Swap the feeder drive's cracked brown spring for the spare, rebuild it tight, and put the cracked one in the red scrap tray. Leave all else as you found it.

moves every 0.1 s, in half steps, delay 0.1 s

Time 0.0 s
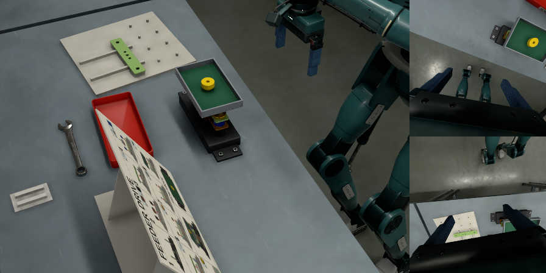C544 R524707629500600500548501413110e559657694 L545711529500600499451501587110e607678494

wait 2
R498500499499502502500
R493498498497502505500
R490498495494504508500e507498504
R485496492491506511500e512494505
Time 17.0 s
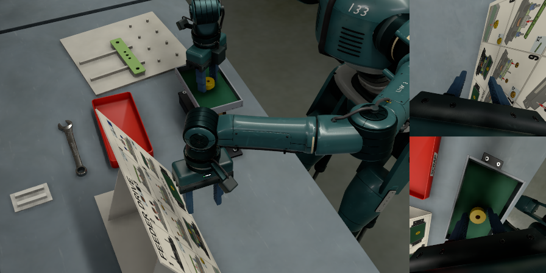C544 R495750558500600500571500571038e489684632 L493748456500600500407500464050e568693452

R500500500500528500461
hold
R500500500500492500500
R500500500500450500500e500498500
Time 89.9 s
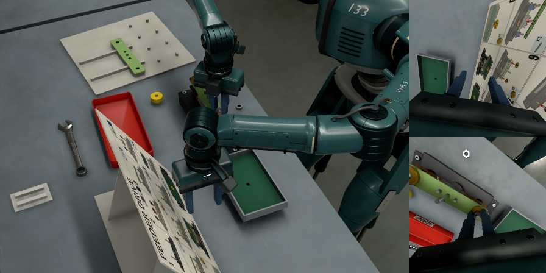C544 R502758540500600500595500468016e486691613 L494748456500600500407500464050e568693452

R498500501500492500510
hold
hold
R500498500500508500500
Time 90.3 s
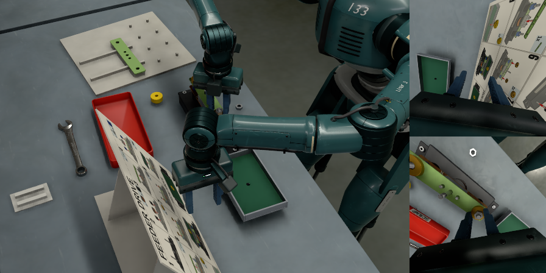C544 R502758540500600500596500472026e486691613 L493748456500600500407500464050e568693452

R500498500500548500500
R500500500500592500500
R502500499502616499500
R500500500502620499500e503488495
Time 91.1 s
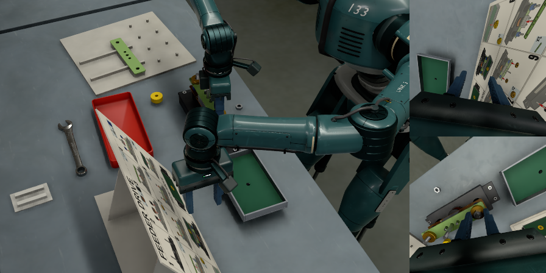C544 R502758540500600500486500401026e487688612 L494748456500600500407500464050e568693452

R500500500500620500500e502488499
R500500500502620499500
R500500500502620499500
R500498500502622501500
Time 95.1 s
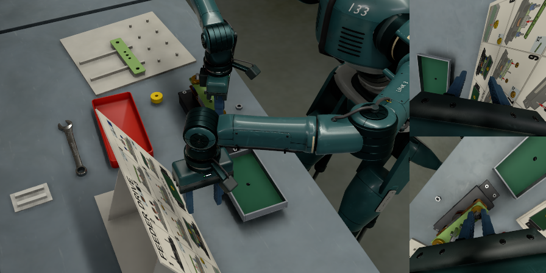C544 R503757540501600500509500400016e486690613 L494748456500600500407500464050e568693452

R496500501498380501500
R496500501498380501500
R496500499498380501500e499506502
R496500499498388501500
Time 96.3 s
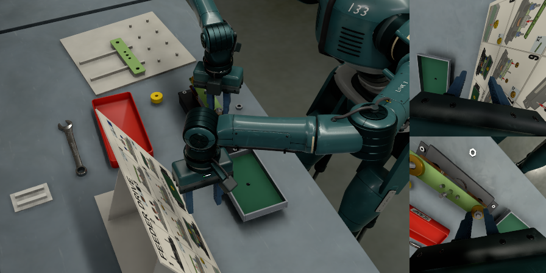C544 R502757540500600500596500472026e486691613 L493748456500600500407501464050e568693452

R500500500500508500500
R500500500502548499500
R500500500502592499500e501490498
R500500500502616499500
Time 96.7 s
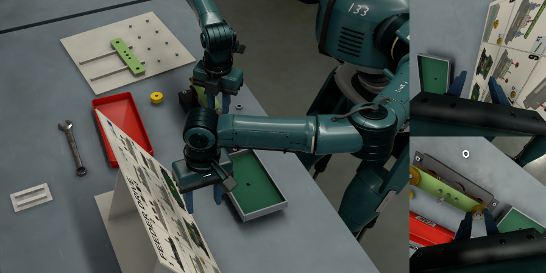C544 R502757540500600500587500451026e486691613 L493748456500600500407501464050e568693452

R500500500501620502500
R500500500501620502500
R500500500502620499500e502488499
R500500500502620499500
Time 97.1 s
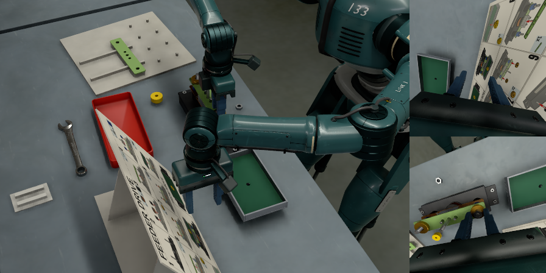C544 R502757540500600500508500400026e487689612 L494748456500600500407500464050e568693452

R500500500500620500500
R502500499500620500500
R500500500500620500500
R500500500502620499500e502486499
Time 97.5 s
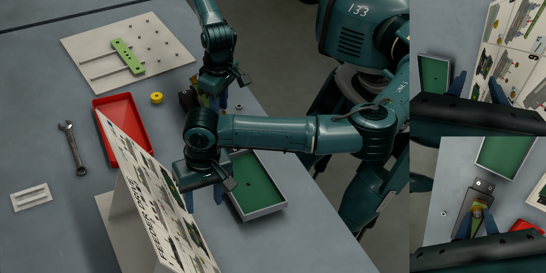C544 R502757540500600500429500430026e487687612 L493748456500600500407500464050e568693452

R500500500502622499500
R500498500502620501500
R500500500502620499500
R500500500500620500500e503486497
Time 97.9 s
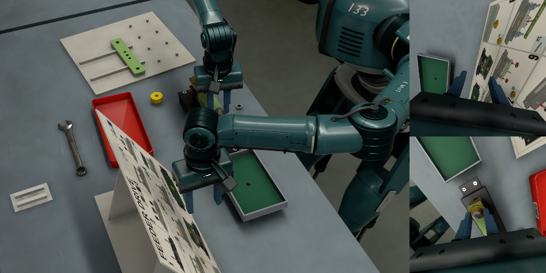C544 R502757540500600500400500509026e487685612 L494748456500600500407500464050e568693452

R500500500501620502500
R502500499502620501500
R502500499502620499500
R500500500500620500500e504482501
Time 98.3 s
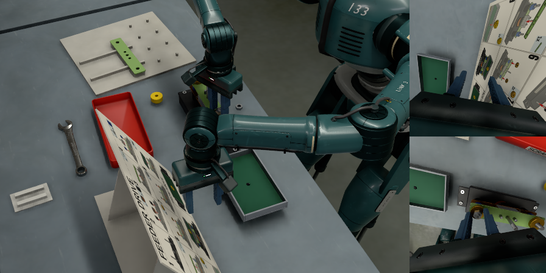C544 R502757540500600500443500582026e488682611 L494748456500600500407500464050e568693452

R498500501500620500500
R500500500502620499500
R500500500502620499500
R500500500502620499500
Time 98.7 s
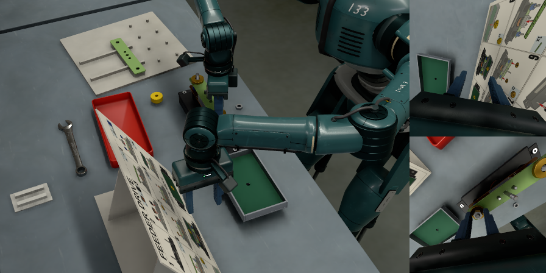C544 R502757540500600500526500596026e489679611 L494748456500600500407501464050e568693452

R500500500502614499474e506480494
R500500500502572499500
R500500500500528500500
hold
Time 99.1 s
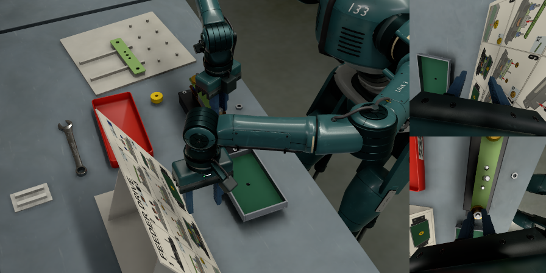C544 R502757540500600500573500569016e490676610 L494748456500600500407500464050e568693452

R500500500500492500500
R500500500500450500500
R500500500498404501500
R500500500498382501500
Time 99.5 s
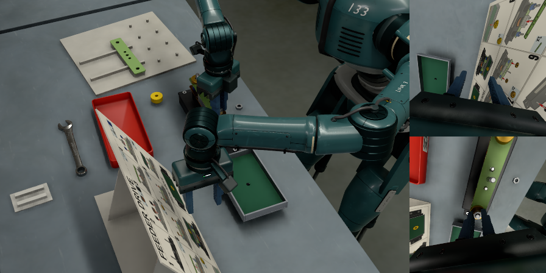C544 R502757540500600500545500589016e489678610 L494748456500600500407500464050e568693452

R498500501498378501500
R498500501498376501500e497512503
R498500501498378501500
R498500501498378501500
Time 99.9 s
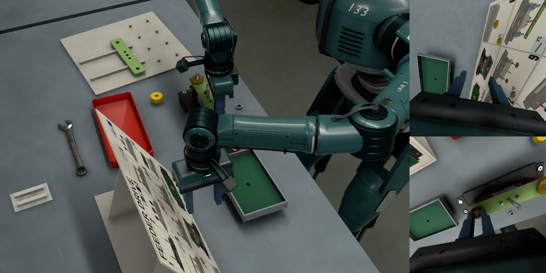C544 R502757540500600500459500591016e488681611 L494748456500600500407500464050e568693452

R498498501498376499500
R498498501498378499500e497510505
R498498501498378499500
R498500501498376501500
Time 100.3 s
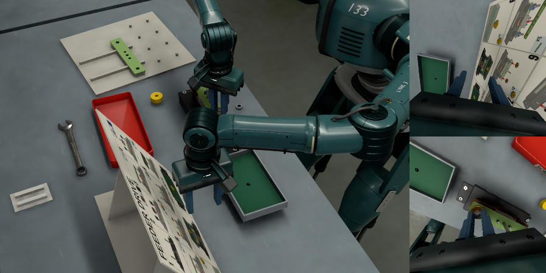C544 R502757540500600500407500536016e488684611 L494748456500600500407500464050e568693452

R498500501498376501500
R498500501498376501500e499506502
R498500501498386499500
R498500501500426500500
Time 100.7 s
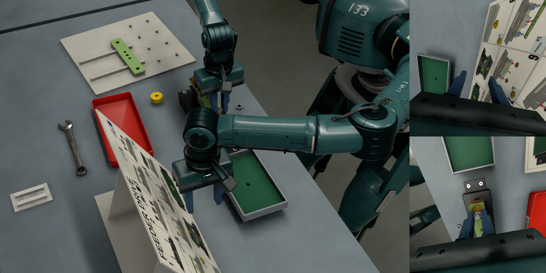C544 R502757540500600500418500442016e487686612 L494748456500600500407500464050e568693452

R498500501500472500500
hold
hold
R498500501500452500500
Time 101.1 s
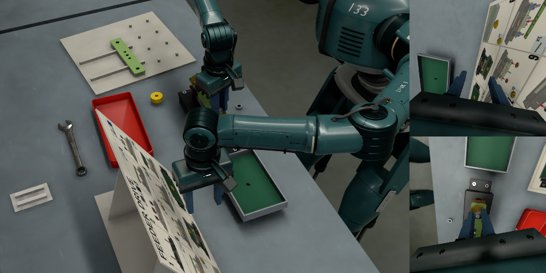C544 R502757540500600500427500432016e487687612 L494748456500600500407500464050e568693452

R498500501498402501500
R498500501498380501500
R498500501498378501500e499502504
R498500501498376501500
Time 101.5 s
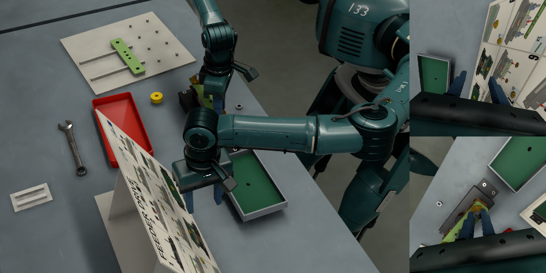C544 R502757540500600500484500401016e487689612 L494748456500600500407500464050e568693452

R498500501498376501500
R498500501498378501500
R498498501498380499500
R498500501499394498500e499500504
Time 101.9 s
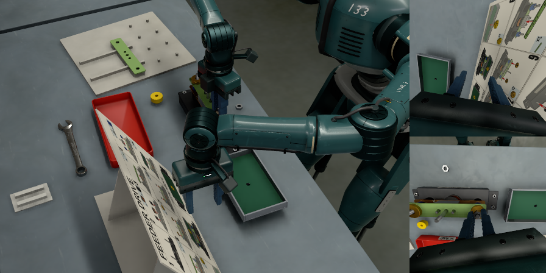C544 R502757540500600500575500434016e486691613 L494748456500600500407500464050e568693452

R498500501500414500500
R498500501498446501500
R498500501498474501515
R498500501500492500510
